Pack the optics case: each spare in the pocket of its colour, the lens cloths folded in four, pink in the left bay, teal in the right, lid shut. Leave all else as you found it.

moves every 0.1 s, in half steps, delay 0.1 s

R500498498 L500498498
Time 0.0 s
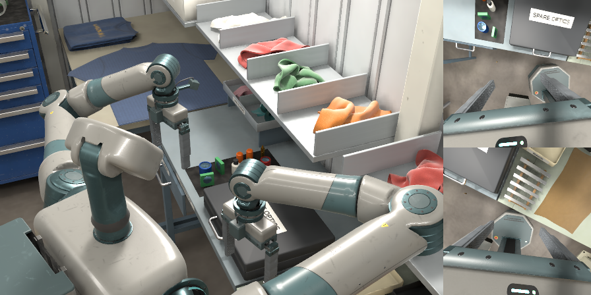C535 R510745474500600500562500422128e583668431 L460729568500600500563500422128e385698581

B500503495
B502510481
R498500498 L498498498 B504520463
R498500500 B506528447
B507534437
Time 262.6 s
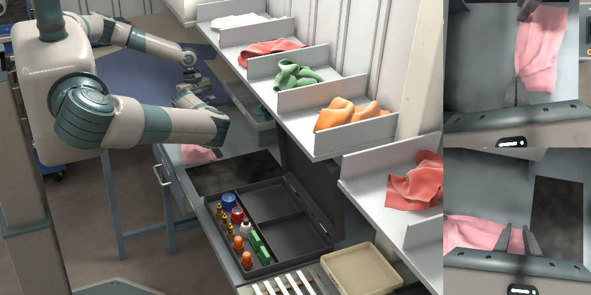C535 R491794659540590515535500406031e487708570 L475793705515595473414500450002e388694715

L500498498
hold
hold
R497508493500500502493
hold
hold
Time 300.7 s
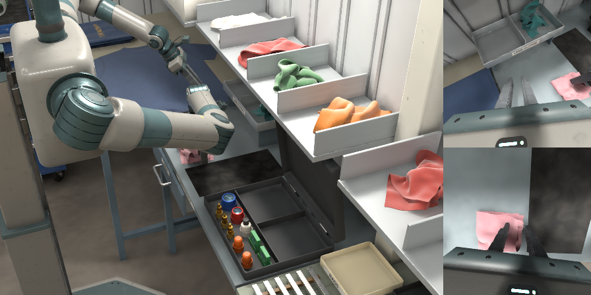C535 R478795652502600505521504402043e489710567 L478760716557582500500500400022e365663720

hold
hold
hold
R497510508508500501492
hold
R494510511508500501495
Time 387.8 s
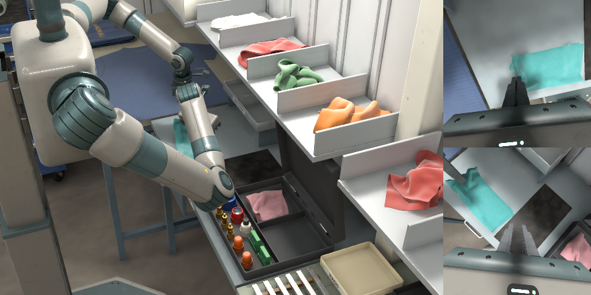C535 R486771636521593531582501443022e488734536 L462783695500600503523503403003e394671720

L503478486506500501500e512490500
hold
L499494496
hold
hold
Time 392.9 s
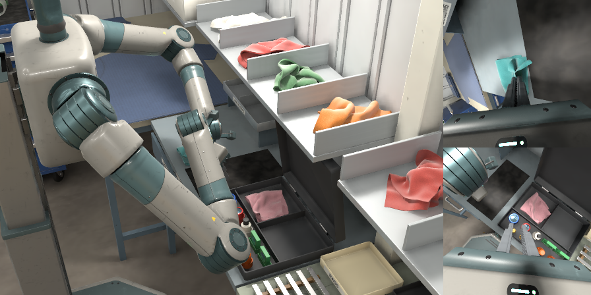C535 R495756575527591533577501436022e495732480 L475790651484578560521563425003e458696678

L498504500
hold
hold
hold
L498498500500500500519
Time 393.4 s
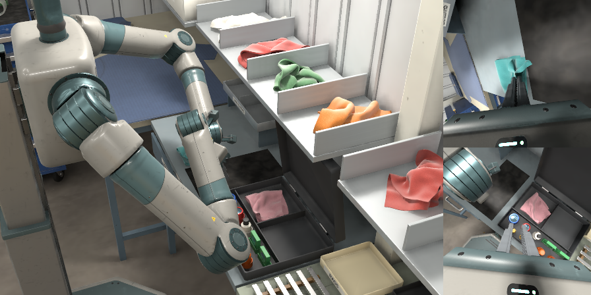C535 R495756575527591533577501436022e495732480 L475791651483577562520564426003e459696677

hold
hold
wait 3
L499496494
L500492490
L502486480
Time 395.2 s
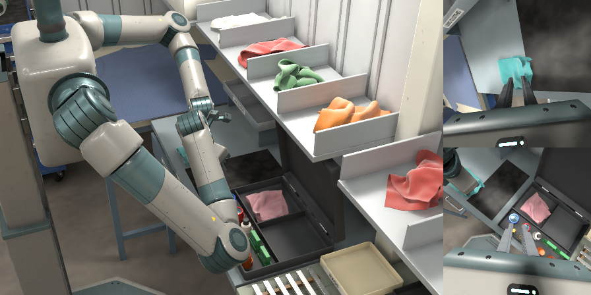C535 R495756575527591533577501436022e495732480 L476777647496590543527543414022e449682693

L506468568472506473500
L508474577477506471500
L510478579479506472500e365462583
L510478579479506472500e363462572
L510480581479506472500e358466564
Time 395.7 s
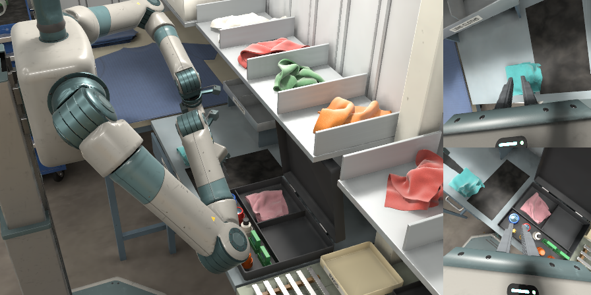C535 R495756576527591533577501436022e495732480 L478771661515595526529521407022e424674711

L510478581479508472500e356470553
L508478579481508472500e360474544
L506480568482506474500e376478532
L504482554487504479500e405484521
L502488535492502486500e441490512
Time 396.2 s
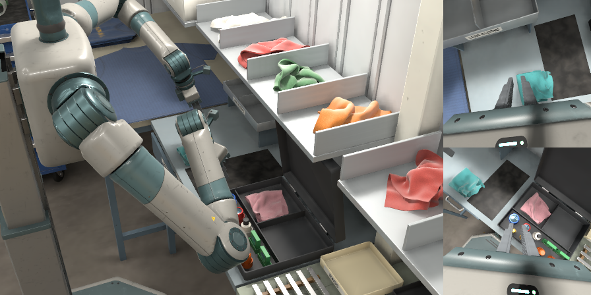C535 R495756576527591533577501436022e495732480 L480768675532594512527504404022e399669720

hold
L501496506
hold
hold
hold
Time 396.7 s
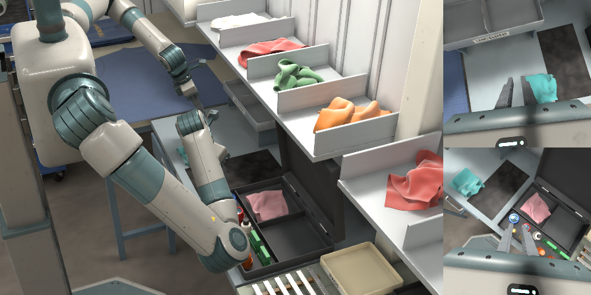C535 R495756576527591533577501436022e495732480 L480767679536593510527500404022e395668720

Re507492497
Re523472494
Re545450490
Re559432488
Re565422490
Re565416491
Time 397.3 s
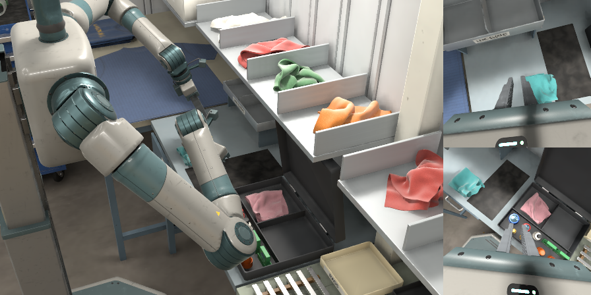C535 R495756576527590533577500436022e502724479 L480767679536593510527500404022e395668720

Re562414495
Re559412499
Re557412502
Re554410506
Re551410511
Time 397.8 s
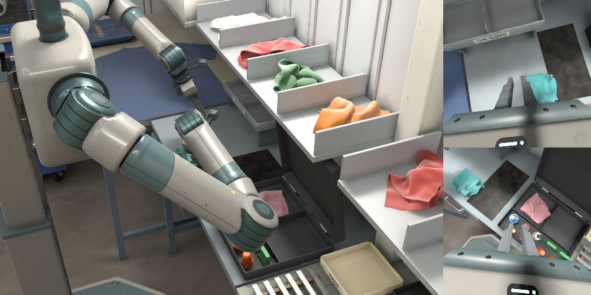C535 R495756576527590533577500436022e514708479 L480767679536593510527500404022e395668720

Re548408515
Re545408518
Re543406522
Re538406527
Re535404531
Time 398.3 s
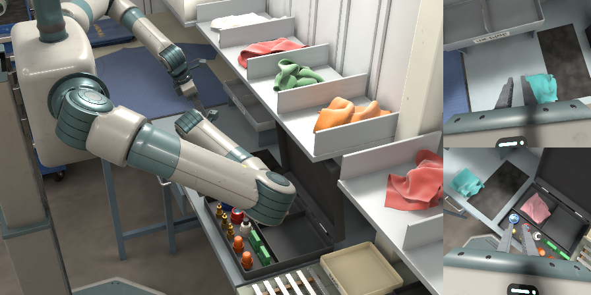C535 R495756576527590533577500436022e522691483 L480767679536593510527500404022e395668720

Re532402534
Re530402538
Re527400542
R498498500500502502532e522406547
R497500508500508502500e515438550 L495496503500504498500
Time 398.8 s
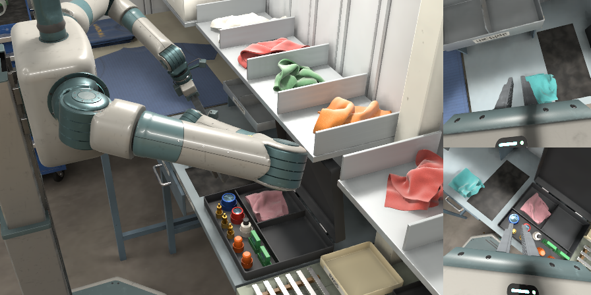C535 R495756576527590533577500436022e528673490 L480767679536593510527500404022e395668720

R494504521499516504500 L492494511498508498500
R490508543499526508500 L486492522499512496500
R489512561498536510500 L482490531499516494500
R487514573498544510500 L479488537501518492500
R486516577498548510500e489540606 L476488540501520492500
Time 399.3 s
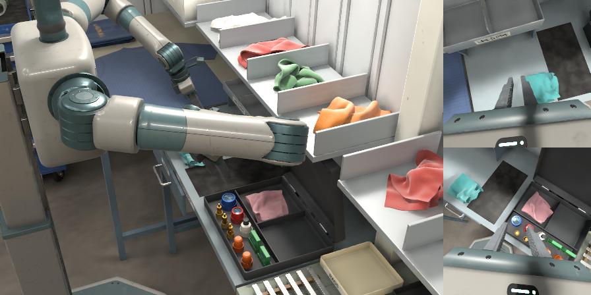C535 R494757582528592529567503426054e529673505 L478766682539592507520499402022e387666721

R486514577500548512500e481540602 L476486540501520494500
R486514577500548512500e480534596 L476486540501520494500
R484514576500548512500e477536593 L476486540501520494500
R484514578500548510500e473538593 L476488540501520492500
R484514578500548510500e469538590 L476488540501520492500
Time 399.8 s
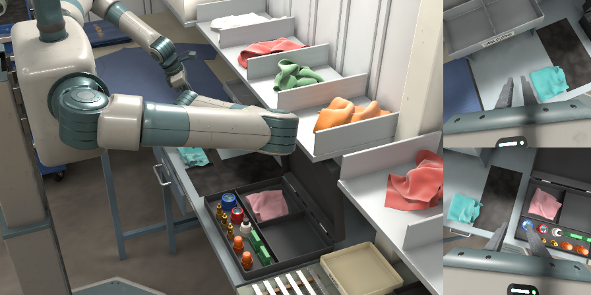C535 R491760598528594518539506408054e525680524 L474764691543590502507499400022e375663721

R481514580500548510500e466540587 L476488540499522492500
R482514578500548512500e465536581 L476488540501522494500
R482514578500548512500e463534579 L476486540501520494500
R482514576502548513500 L477486538501520494500
R484514574502548511500 L477486536501518494500
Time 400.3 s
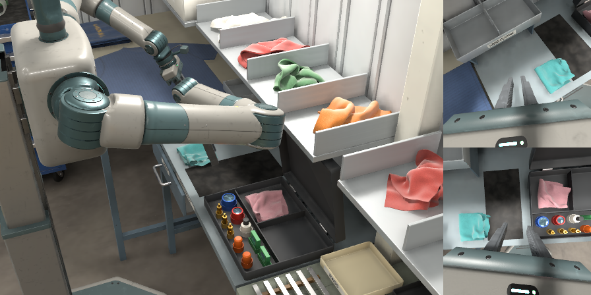C535 R488764613525596509508507401054e518687540 L470762699547588496493499400022e364661720

R485516570502548509500 L478488533499514494500
R486518567504548509500 L480488531501512494500
R487520561507548507500 L483490525
R488522557507548507500 L485492524500506498500
R490522553509548508500e464528542 L486492520
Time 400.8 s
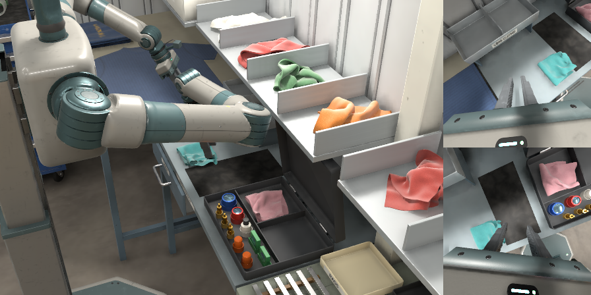C535 R486767627521598503475508404054e511694551 L466760705550586492484500401022e358661719

R491522551509548506500 L487494518
R493522550509550506500 L487494518
R491522549509548506500 L487494518
R493522548509548506500 L487494518
R491522549509548506500 L487494516
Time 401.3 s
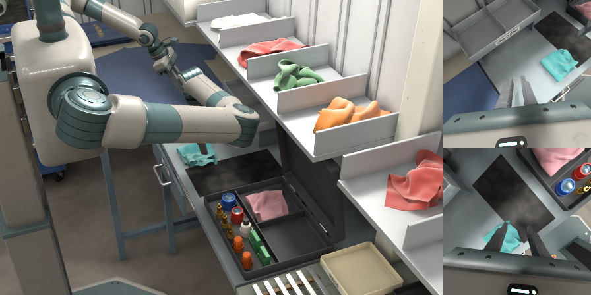C535 R484772637517599501445511417054e504699558 L463759710550586491483500401022e355660718

R491522549509548506500 L489494516
R491522549509548506500 L489494516
R491522549509548506500 L487492516
R491522549509548506500e456516539 L487492516
R493522552509550508500e456514539 L487492516
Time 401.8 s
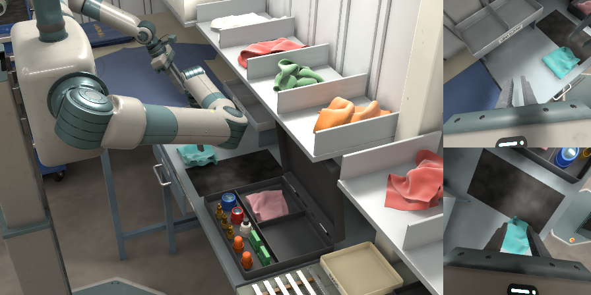C535 R483777647513599501421511440054e496704564 L461759713550586491483500401022e352660718

R495522550509548508500e456510539 L489494516
R498530542504542511500 L490494512
R502534533501534514500 L492494509
R504538521499524518500 L495496505
R506538511496516520500
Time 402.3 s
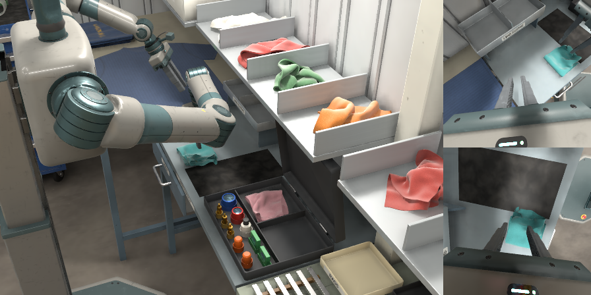C535 R482782656506600501407506465054e488706571 L459758716550586491483500401022e350660717

R505532505496510520500
R506524501495506515500e481490525
R502514500
hold
hold
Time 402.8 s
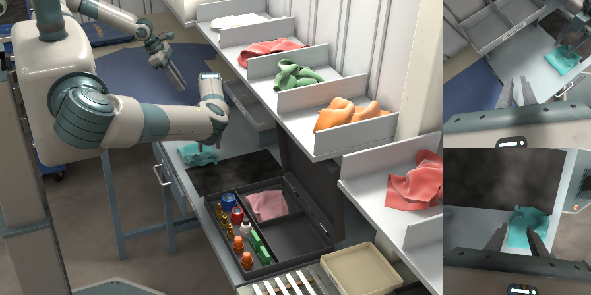C535 R483788657495600498405495471054e485706574 L459758717550586491483500401022e350660717

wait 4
L499496496
R501496496 L499496494
hold
hold
hold
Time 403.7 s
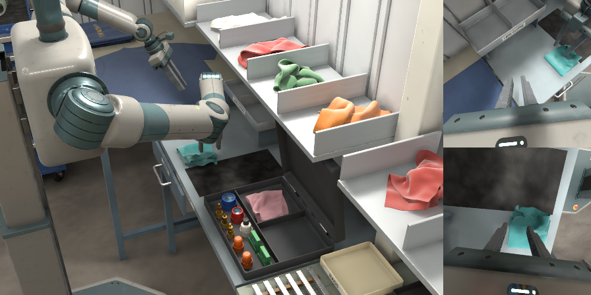C535 R484788657495600498405495471054e485706574 L459758716550586491483500401022e350660717

hold
R498502498502500500500
R500506498
R500512498506500501500
R500516498506500501500
R501520496508500503500
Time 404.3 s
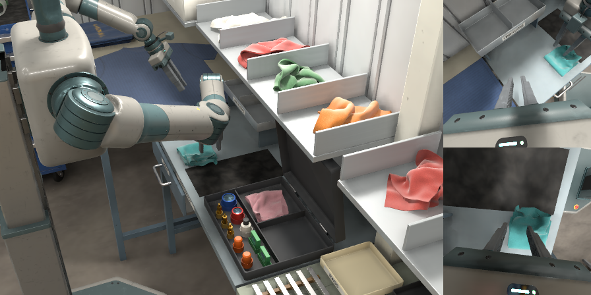C535 R484790657495600500405495471054e485707573 L459758716550586491483500401022e350660717

R501522496508500503500
R500524498508500503500
R500524500508500501500
R502520498508500501500
R502514498
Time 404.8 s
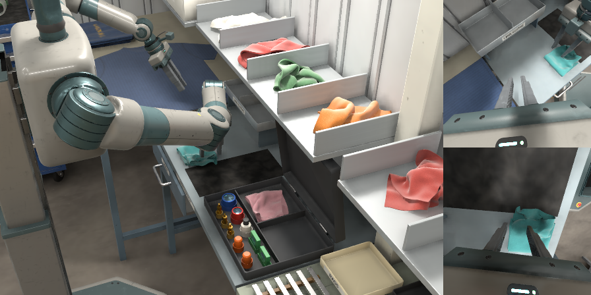C535 R484795658493600505405495470054e485710570 L459758716550586491483500401022e350660717

hold
hold
hold
R500506498502500500492
hold
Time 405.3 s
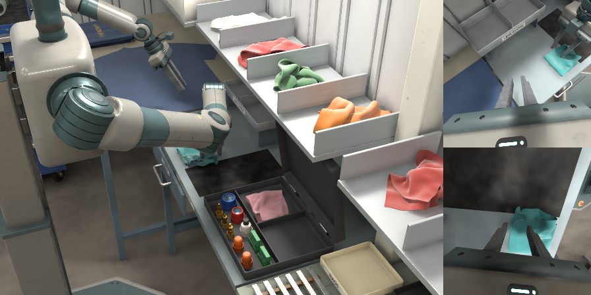C535 R485795658493600506405496470045e486711569 L459758716550586491483500401022e350660717

hold
R496504497500500502500
hold
hold
R496506497500500502503
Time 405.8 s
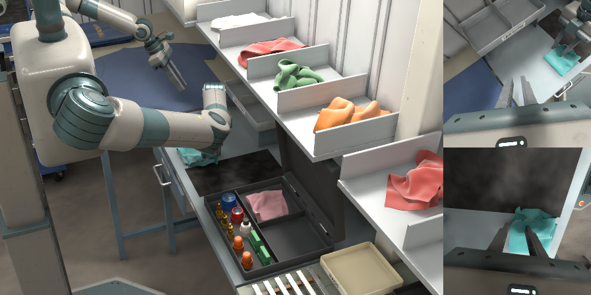C535 R485795658493600506405495470045e486711569 L459758716550586491483500401022e350660717

R496506497500500502503
R498506498502500502497
hold
hold
hold
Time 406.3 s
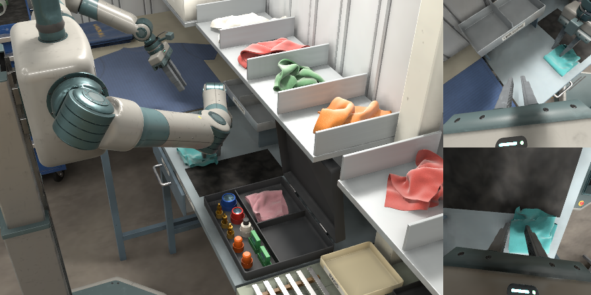C535 R485795658493600507405495471043e486711569 L459758716550586491483500401022e350660717

hold
R496506497500500500492
hold
R496504497500500500497
hold
hold
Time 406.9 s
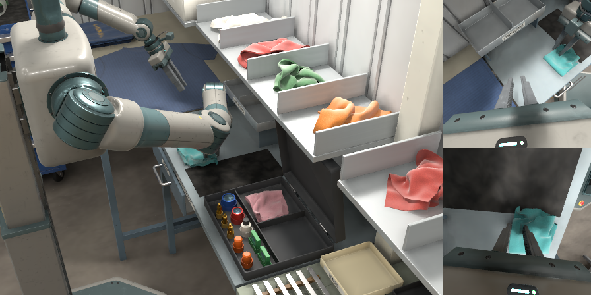C535 R485795658493600506405495471032e486711569 L459758716550586491483500401022e350660717

hold
R496504497502500500492
hold
R498504498500500500497
hold
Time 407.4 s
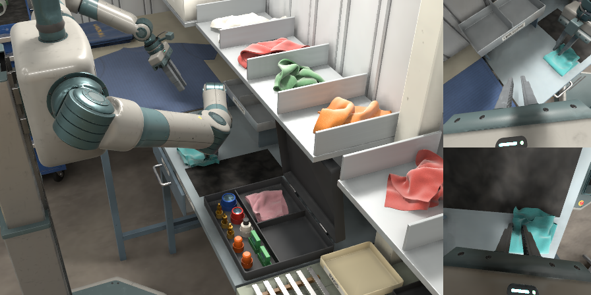C535 R485795658493600507405495471022e486711569 L459758716550586491483500401022e350660717

hold
hold
hold
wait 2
R498504498502500500492
hold
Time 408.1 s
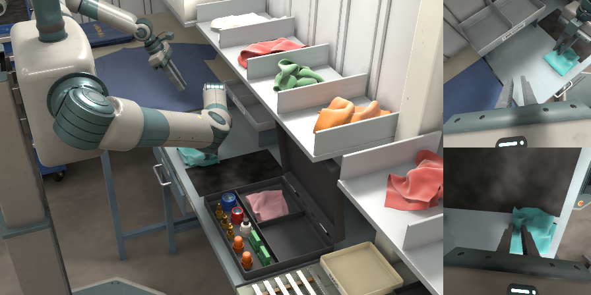C535 R485795658493600506405495471022e486711570 L459758716550586491483500401022e350660717

R499506496502500500496
hold
hold
hold
hold
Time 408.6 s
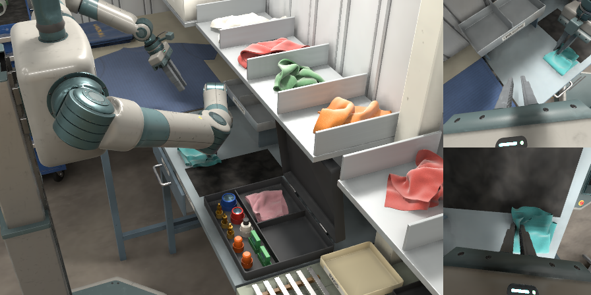C535 R485795658493599507405495470013e486711569 L459758716550586491483500401022e350660717

R497506495500500500494
hold
R497506495500500500497
hold
hold
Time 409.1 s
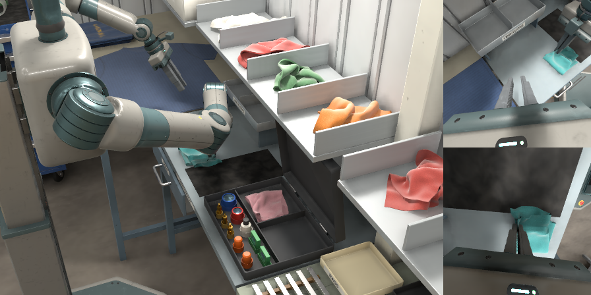C535 R485795658493599507405495470003e486711569 L459758716550586491483500401022e350660717

hold
R497502495500500500497
R495496495
R495488495
R493478495
R493468495500500498500
R491464494501498496500
R489460494502498490500e515484497
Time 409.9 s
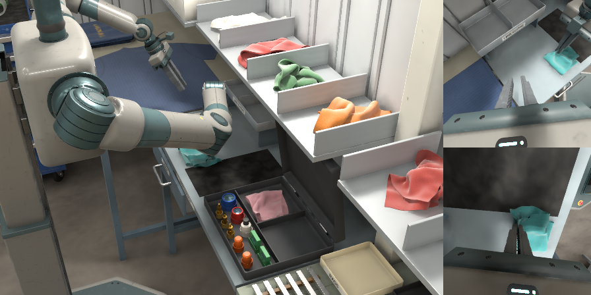C535 R484792657493600507405495470003e488711568 L459758716550586491483500401022e350660717

R487458494503496486500
R485456493503494482500e512492492
R483458491503494482500e496516491
R483464491503496482500e483530491
R487470492503498486500e479534494
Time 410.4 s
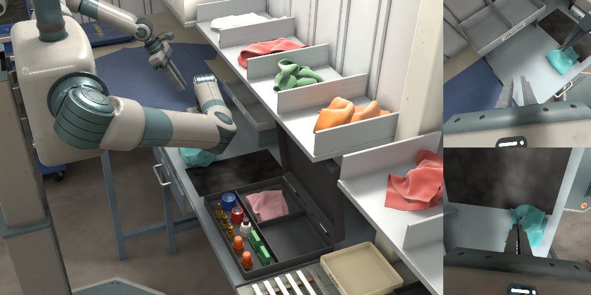C535 R482784656502600509406505467003e490711565 L459758716550586491483500401022e350660717

R493478495502498490500e482522499
hold
hold
hold
hold
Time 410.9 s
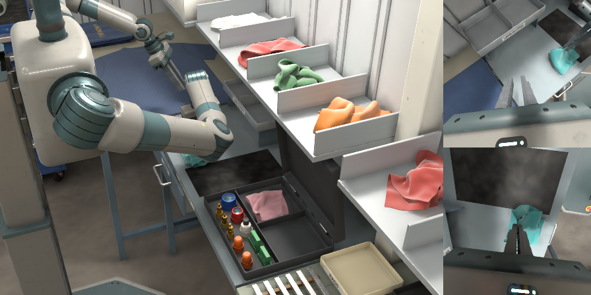C535 R481781656507599510406510466003e488714564 L459758716550586491483500401022e350660717

R500502498500500502500
R502508500499502504500
R504518501498504510500
R506524501497504514500
R510528502497504516500
R512528502497504516500
